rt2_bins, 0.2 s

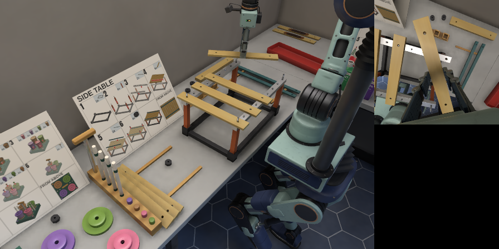R 412 -108 273, 1 -1 -100, 55 -83 1, 40. Base. Camera -172 908 880, 49 -55 -67, -75 -67 0

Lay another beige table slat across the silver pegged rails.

0 99 150 125 127 128 76 199 128 128 128
